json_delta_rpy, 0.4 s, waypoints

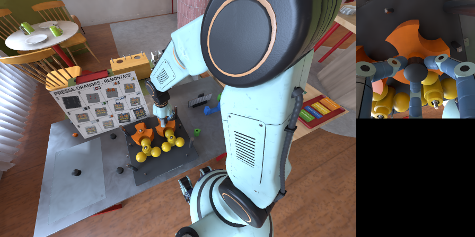R 379 122 933, 0 0 -100, -80 -60 0, 28, tips 0 -22 146, 19 11 145, -19 11 145. Base. Camera 38 183 1489, 49 -21 -85, -38 -92 0

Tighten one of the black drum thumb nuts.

{"arm": {"position": {"x": 0.0, "y": 0.0, "z": -0.2}, "grip": 0.19, "thumb": {"thumb_x": 0.0, "thumb_y": -1.0, "thumb_z": -0.1}, "index": {"index_x": 0.9, "index_y": 1.0, "index_z": -0.1}, "middle": {"middle_x": -0.9, "middle_y": 0.8, "middle_z": -0.2}}, "base": {"forward": 0.0, "left": -0.1, "turn_left": 0.0}}
